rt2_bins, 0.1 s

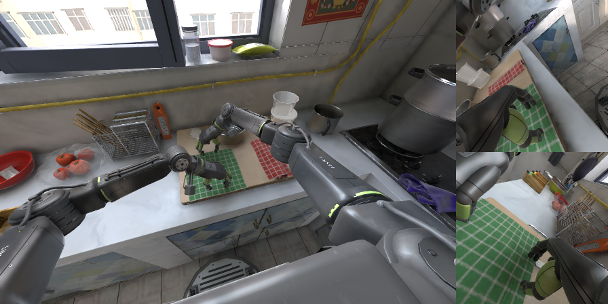R 604 -62 55, 0 3 -100, 1 100 3, 48, tips 15 15 124, 24 78 125, 6 78 125, -10 40 66, -22 39 60. L 410 -62 54, 0 -3 -100, -1 100 -3, 48, tips 15 -15 124, 24 -79 125, 6 -79 125, -10 -40 66, -21 -39 59. Base. Head -15 48. Camera 101 -21 605, 64 -17 -75, -26 -97 0

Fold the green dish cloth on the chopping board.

0 128 128 126 128 128 128 126 128 128 128 128 128 128 128 128 128 128 128 128 128 128 128 128 128 126 128 128 128 124 128 128 128 128 128 128 128 128 128 128 128 128 128 128 128 128 128 128 128 128
